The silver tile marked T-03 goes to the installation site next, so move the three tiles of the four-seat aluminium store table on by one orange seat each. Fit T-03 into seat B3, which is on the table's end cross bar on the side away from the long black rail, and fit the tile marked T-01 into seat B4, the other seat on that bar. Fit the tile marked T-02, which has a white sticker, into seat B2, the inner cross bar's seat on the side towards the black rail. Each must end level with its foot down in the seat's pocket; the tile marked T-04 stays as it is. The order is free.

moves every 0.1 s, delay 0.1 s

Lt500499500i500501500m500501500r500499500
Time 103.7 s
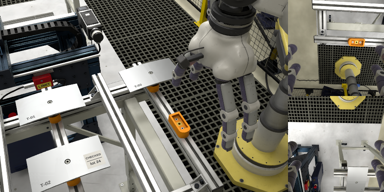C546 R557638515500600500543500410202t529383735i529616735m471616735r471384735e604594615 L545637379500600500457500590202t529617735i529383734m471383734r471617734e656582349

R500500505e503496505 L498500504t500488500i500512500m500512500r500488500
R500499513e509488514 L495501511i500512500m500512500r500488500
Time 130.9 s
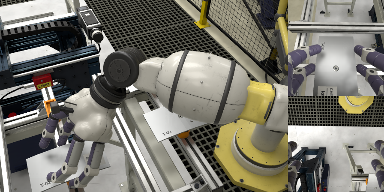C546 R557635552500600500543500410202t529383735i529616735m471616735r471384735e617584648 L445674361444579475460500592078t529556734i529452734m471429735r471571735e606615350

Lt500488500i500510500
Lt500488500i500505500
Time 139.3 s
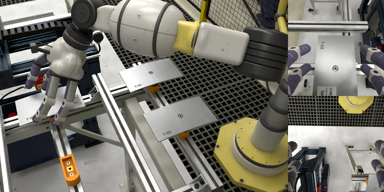C546 R557635552500600500543500410202t529383735i529616735m471616735r471384735e617584648 L419674417445580476460500592147t529586735i529413735m471411735r471589735e575608394

L500487500m500501500r500499500
L501479500
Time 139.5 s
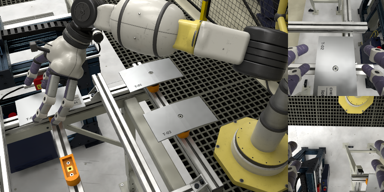C546 R557635552500600500543500410202t529383735i529616735m471616735r471384735e617584648 L419672417445580476460500592149t529587735i529413734m471411735r471588735e575607395

L503471501e502494503
L511465502
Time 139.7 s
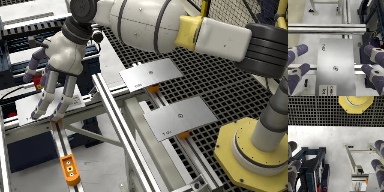C546 R557635552500600500543500410202t529383735i529616735m471616735r471384735e617584648 L420665418445580476460500592149t529587735i529413734m471412735r471588735e576606395

L519464501
L527465502
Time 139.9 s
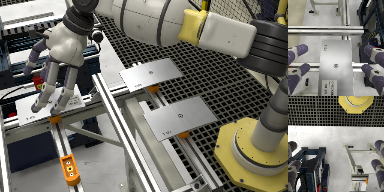C546 R557635552500600500543500410202t529383735i529616735m471616735r471384735e617584648 L424657418445580476460500592149t529587735i529413734m471412735r471588735e579601394

L532470503
L530477502e517486486
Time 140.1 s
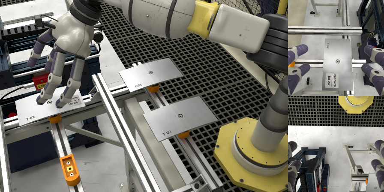C546 R557635552500600500543500410202t529383735i529616735m471616735r471384735e617584648 L431650419445580476460500592149t529587735i529412734m471412735r471588735e584597390

L524482502
L516489501
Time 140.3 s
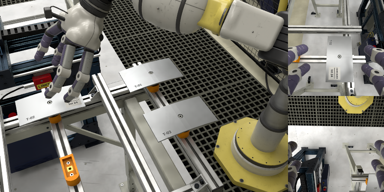C546 R557635552500600500543500410202t529383735i529616735m471616735r471384735e617584648 L436646419444579476460500592149t529588735i529412734m471412735r471588735e588595387

L510493501
L505498501
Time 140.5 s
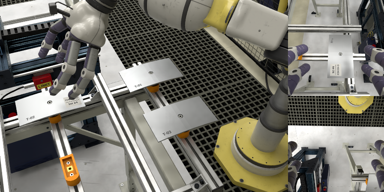C546 R557635552500600500543500410202t529383735i529616735m471616735r471384735e617584648 L439644419445580476460500592149t529588735i529412734m471412735r471588735e589593386

hold
hold
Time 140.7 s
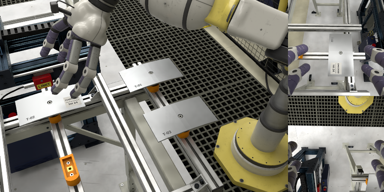C546 R557635552500600500543500410202t529383735i529616735m471616735r471384735e617584648 L439644419445580476460500592149t529588735i529412734m471412735r471588735e589593386

hold
hold
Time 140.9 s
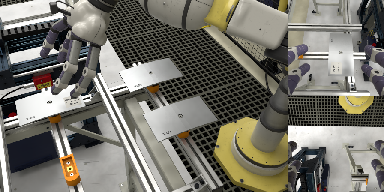C546 R557635552500600500543500410202t529383735i529616735m471616735r471384735e617584648 L439644419445580476460500592149t529588735i529412734m471412735r471588735e589593386

hold
hold
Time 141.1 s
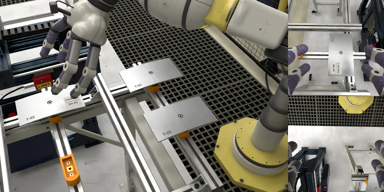C546 R557635552500600500543500410202t529383735i529616735m471616735r471384735e617584648 L439644419446580476460500592149t529588735i529412734m471412735r471588735e589593386

hold
hold
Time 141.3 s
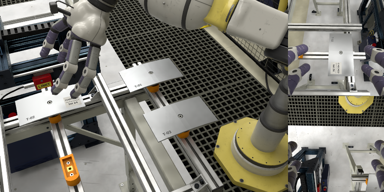C546 R557635552500600500543500410202t529383735i529616735m471616735r471384735e617584648 L439644419446580476460500592149t529588735i529412734m471412735r471588735e589593386

hold
hold
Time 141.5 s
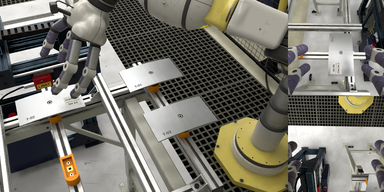C546 R557635552500600500543500410202t529383735i529616735m471616735r471384735e617584648 L439644419446580476460500592149t529588735i529412734m471412735r471588735e589593386

hold
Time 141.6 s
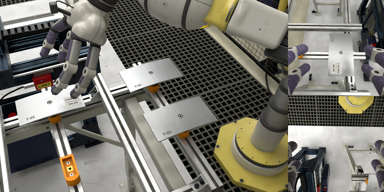C546 R557635552500600500543500410202t529383735i529616735m471616735r471384735e617584648 L439644419446580476460500592149t529588735i529412734m471412735r471588735e589593386

hold
hold
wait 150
done
